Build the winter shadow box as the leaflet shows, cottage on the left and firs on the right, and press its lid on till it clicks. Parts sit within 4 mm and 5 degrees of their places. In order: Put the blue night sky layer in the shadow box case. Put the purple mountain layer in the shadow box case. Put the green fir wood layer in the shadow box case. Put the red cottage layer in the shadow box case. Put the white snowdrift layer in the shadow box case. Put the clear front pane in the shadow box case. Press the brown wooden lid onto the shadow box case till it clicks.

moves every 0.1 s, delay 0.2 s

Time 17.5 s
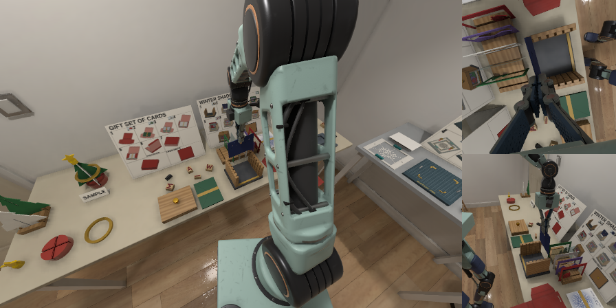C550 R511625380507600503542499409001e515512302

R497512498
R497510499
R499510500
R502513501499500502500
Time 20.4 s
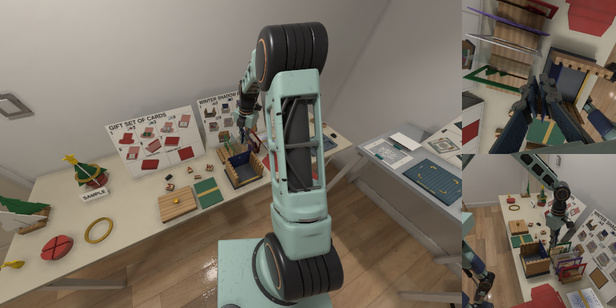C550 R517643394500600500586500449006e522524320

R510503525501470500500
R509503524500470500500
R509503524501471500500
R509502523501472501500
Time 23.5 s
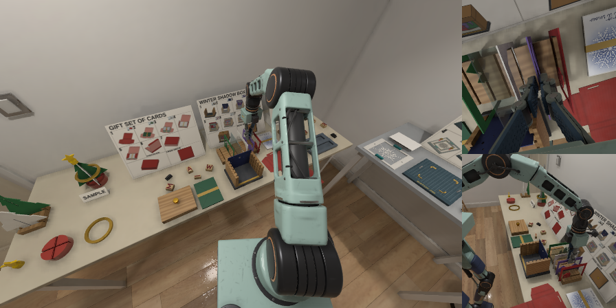C550 R527655416501600500592499540002e533546338

R500498501
R500490501
R500480500
R500467499
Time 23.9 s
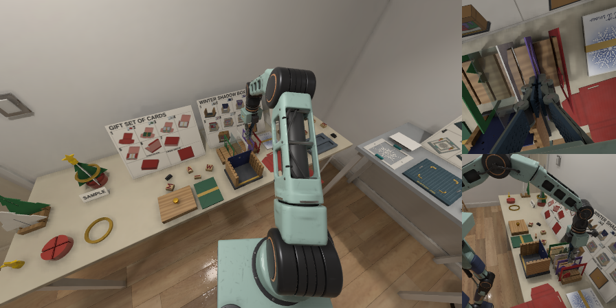C550 R527655416501600500592499540001e533546338

R500457499500501500500
R498452496500505500500
R497453491500509500500
R495460483500517500500
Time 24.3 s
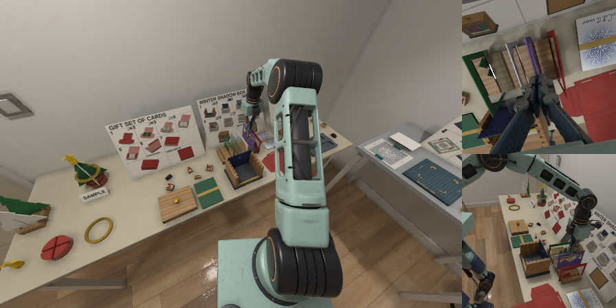C550 R527644416501600500592499540001e533540334

R492469476500525500500
R490482473500529500500
R491493472500530499500
R492499473501531499500
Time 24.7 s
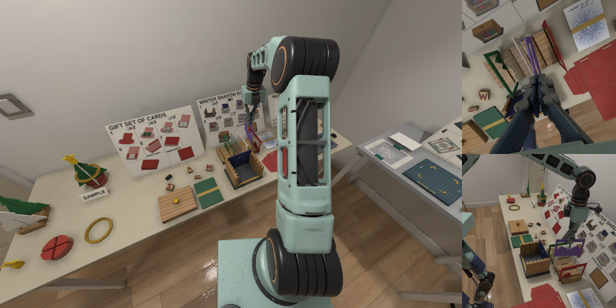C550 R524624409501600502599499515001e531527325

R491500472501531499500
R491500471501530500500
R491500472501530500500
R491500472501531500500
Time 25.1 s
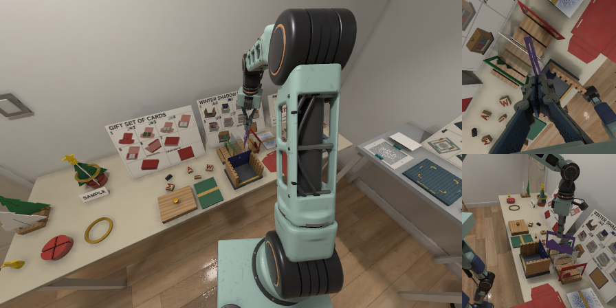C550 R520622397503600503595498468001e526518314

R491500472500531499500
R492500473500529499500
R492500475501527499500
R494500481501521500500
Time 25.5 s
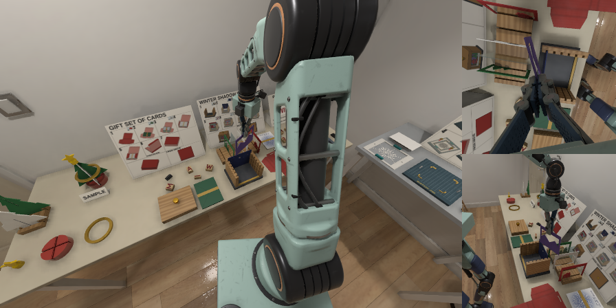C550 R516622385505600504570500429001e521512304

R496500487500514500500
R498500494499507500500
R499500498
hold
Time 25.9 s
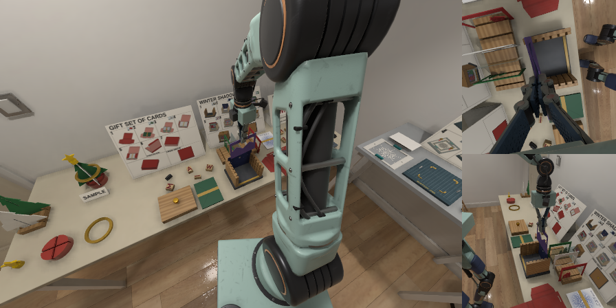C550 R513622376506600504544501410001e519509298

R500500500500500500500
R500501500
R500506500
R500512500
R499516500
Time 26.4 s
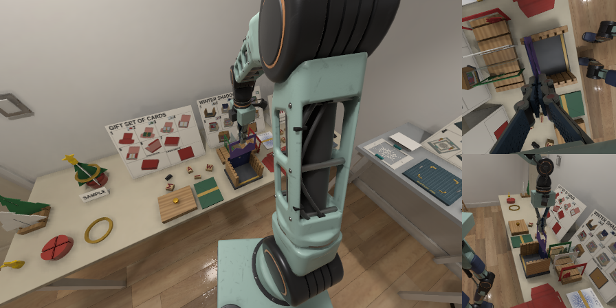C550 R513622376506600503542500409001e519509298

R498517499
R497515498
R496511498
R497509499
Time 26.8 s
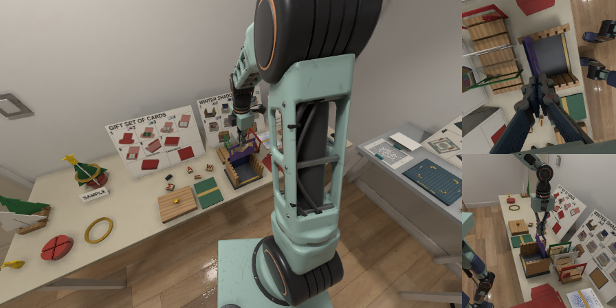C550 R513628375506600503542500409001e518511301

R500510500
R503514501499500502500
R505519502498500504500
R505525503498500505500
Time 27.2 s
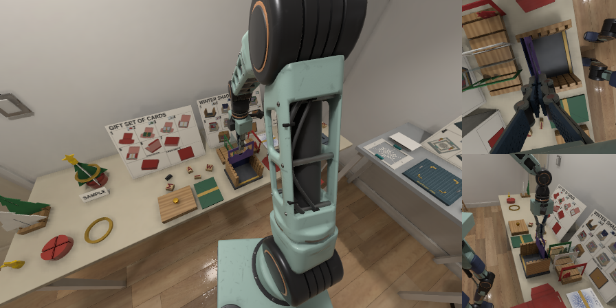C550 R512633375507600503542500409001e517512303

R504529503498500505500
R502528501
R501525500
R500519499
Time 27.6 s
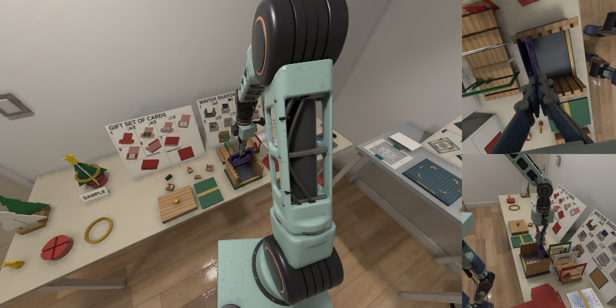C550 R514644376500600500543499409001e519516310

R500512500
R500506500
hold
hold
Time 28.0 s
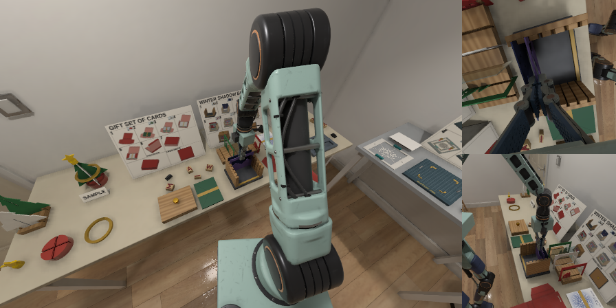C550 R514652376500600500543500409001e518520315

R500500500500501500514
hold
R500498500500500500506
R499491501
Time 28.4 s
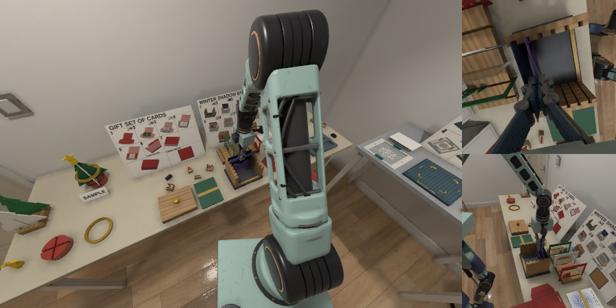C550 R514653376500600500542500409003e518520315

R499483502500499500500
R498475504500493500500
R495474509500486500500
R492485513500479500500
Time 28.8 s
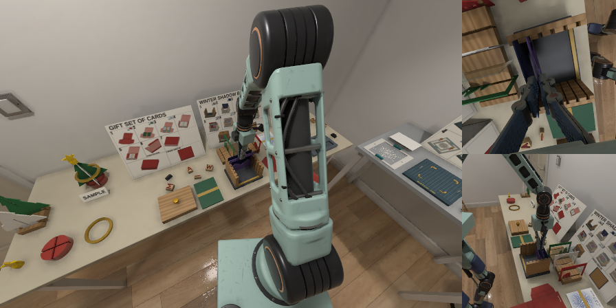C550 R514649376500600500542500409007e519518313

R490497517500473500500
R489503519500471500500
R489503519500470500500
R489503518500470500500e506512515
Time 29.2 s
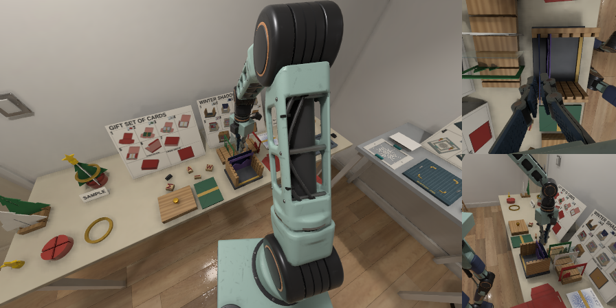C550 R511642382500600500568500426007e520518313

R489503518500471500500
R490503519501471500500
R489503518501471500500
R489503518500471500500
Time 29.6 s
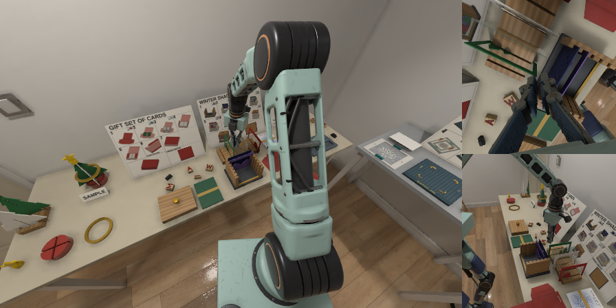C550 R506644390500600499593499464007e522523320

R489503518500471501500
R490502518501472501500
R491502516501474500500
R492502512500480500500
